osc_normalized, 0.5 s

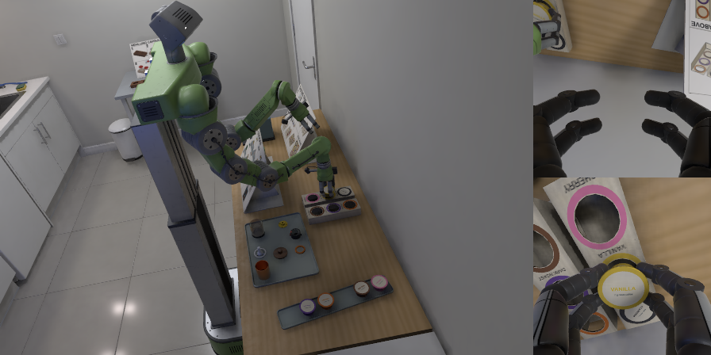R 511 47 62, 7 -2 -100, 34 94 0, 31, tips 18 -23 147, 18 24 146, -18 24 147, -18 -22 146. L 499 247 291, 50 7 -86, -15 99 0, 46, tips 19 31 131, 18 -31 131, -18 -31 131, -18 31 131. Base. Camera 257 -1237 1203, -1 79 -61, 98 -11 -15

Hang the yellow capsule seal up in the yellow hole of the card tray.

[-0.001, 0.001, -0.035, 0.000, 0.000, 0.000, 0.52, 0.000, 0.000, 0.000, 0.000, 0.000, 0.000, 0.000, 0.000, 0.000, 0.000, 0.000, 0.000, 0.000, 0.000, 0.000, 0.000, 0.000, 0.000, 0.27, 0.000, 0.000, 0.000, 0.000, 0.000, 0.000, 0.000, 0.000, 0.000, 0.000, 0.000, 0.000, 0.000, 0.000, 0.000]
